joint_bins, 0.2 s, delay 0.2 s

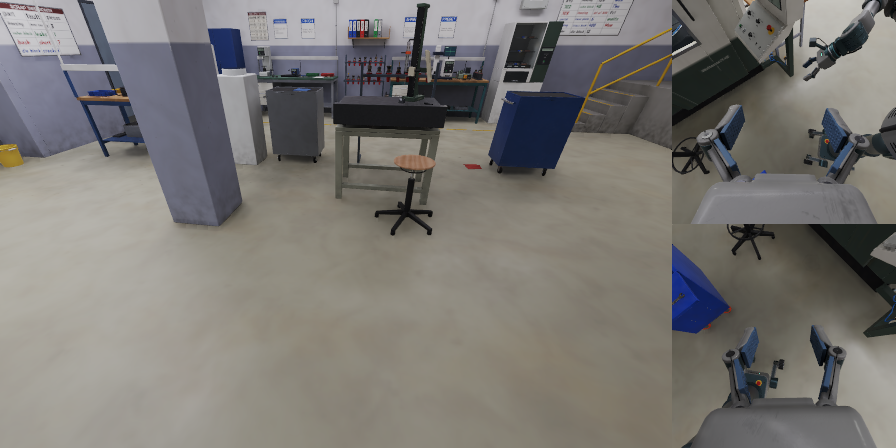R joints 115 74 -106 144 -117 68 67, 421 -243 1171, 65 14 -75, 18 -98 -2, 68. L joints 100 41 -42 99 -65 85 -9, 424 92 1492, 23 -80 -56, -97 -20 -12, 96. Torso joints 463. Base. Camera -756 -1095 1459, -46 -71 -54, -84 54 0

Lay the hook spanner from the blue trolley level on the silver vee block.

128 128 128 128 128 128 128 180 128 128 128 128 128 128 128 255 128 120 181 126
